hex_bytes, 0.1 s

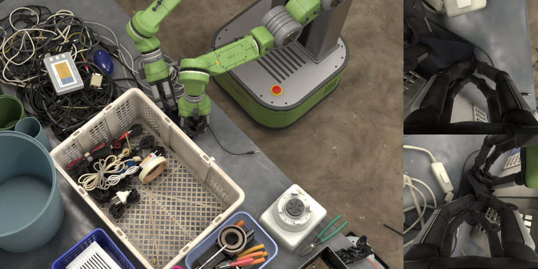R -82 1758 879, 29 67 -69, -2 -71 -70, 0, tips 18 1 145, 18 17 146, -18 4 148, -18 -7 148. L -4 1772 817, -1 98 -20, 99 3 13, 0, tips 18 8 149, 18 -6 148, -18 -5 148, -18 5 148. Camera 1795, 1 91 41, 100 -1 0

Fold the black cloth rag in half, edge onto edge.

8167F77FA805822852FFF8008008008008008008008008008008008007F080D7E386B8937E3FF27FB8168128007E08198007D482580082C825
